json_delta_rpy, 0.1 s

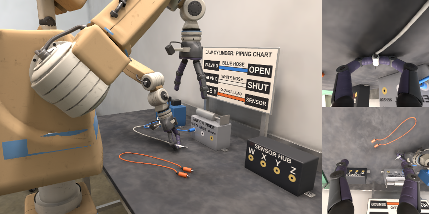R 404 -68 290, 0 0 -100, 0 100 0, 126, tips 0 -74 146, 0 74 147. L 491 119 -1, 28 -26 -92, 68 73 0, 11, tips 0 15 129, 0 -12 130. Base. Camera -28 -675 426, 46 85 -25, 88 -48 1

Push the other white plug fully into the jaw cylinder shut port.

{"left": {"position": {"x": -0.3, "y": -0.3, "z": 1.0}, "grip": 0.00}}
